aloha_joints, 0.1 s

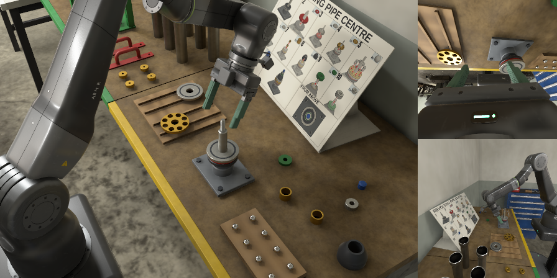R joints -20 49 69 3 91 7, 525 112 104, -48 -11 -87, 21 -98 1, 86. Torso joints 480. Base. Camera 114 -599 809, 34 64 -69, 87 -48 -2
[-0.345, 0.858, 1.213, 0.057, 1.585, 0.121, 0.78, 0.480, 0.000, 0.000, 0.000]

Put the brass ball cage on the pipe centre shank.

[-0.381, 0.858, 1.226, 0.107, 1.563, 0.203, 0.78, 0.480, 0.000, 0.000, 0.000]
